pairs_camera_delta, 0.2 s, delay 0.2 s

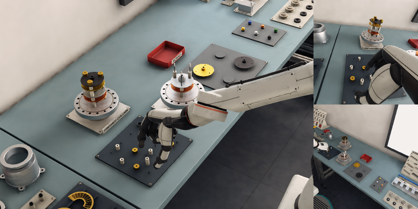R -21 144 1404, -32 83 45, -49 -55 68, 50, tips 22 18 177, 21 115 178, 9 62 105, -14 57 93, -30 56 84. Base. Camera 1079, -5 -75 -66

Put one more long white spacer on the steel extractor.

position x=+0 y=+0 z=+1 rotation rx=+0.0 ry=+0.1 rz=-0.1 grip=-24 thumb thumb_x=+0 thumb_y=+15 thumb_z=+0 index index_x=+0 index_y=-21 index_z=+0 middle middle_x=+0 middle_y=-1 middle_z=+0 ring ring_x=+0 ring_y=+0 ring_z=+0 little little_x=+0 little_y=+1 little_z=+0 | base forward=+0 left=+0 turn_left=+0.0
